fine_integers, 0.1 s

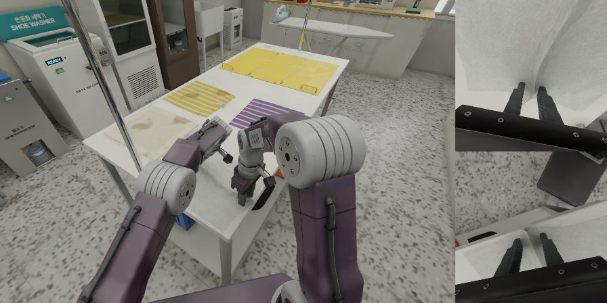R 407 -154 863, 1 0 -100, -63 77 0, 35. L 591 -1 867, 37 30 -88, -63 77 0, 26. Camera 21 -16 1474, 71 -14 -69, -19 -98 0
40748,-15443,86336,-10523,29527,38,3528,59132,-102,86741,-8984,25091,2252,2563

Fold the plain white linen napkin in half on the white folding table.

40604,-15622,85965,-10676,29556,15,2552,59005,-192,86366,-8996,25149,2245,1665
